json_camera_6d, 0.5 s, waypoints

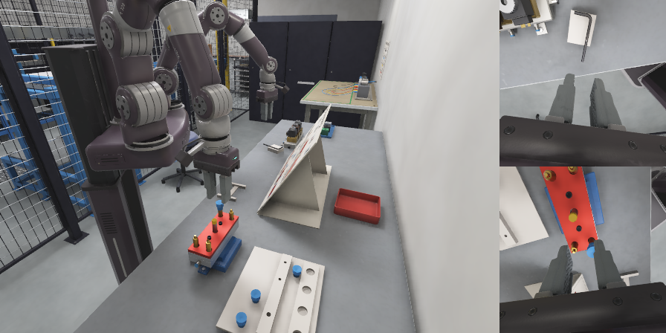R -75 68 616, 0 89 46, -89 -21 40, 31. L 78 -231 1175, 0 88 47, -68 34 -65, 24. Base. Camera 1353, 0 -89 -47
{"right": {"position": [-0.075, 0.068, 0.616], "rotation": [-0.453, 0.415, -0.789, -0.892, -0.209, 0.402], "gripper": 0.031}, "left": {"position": [0.078, -0.231, 1.175], "rotation": [0.730, 0.320, -0.603, -0.683, 0.339, -0.647], "gripper": 0.024}, "base": [0.000, 0.000, 0.000]}

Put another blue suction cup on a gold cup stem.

{"right": {"position": [-0.044, 0.153, 0.484], "rotation": [-0.834, 0.252, -0.490, -0.552, -0.391, 0.737], "gripper": 0.031}, "left": {"position": [0.078, -0.231, 1.174], "rotation": [0.730, 0.322, -0.603, -0.683, 0.340, -0.646], "gripper": 0.024}, "base": [0.000, 0.000, 0.000]}
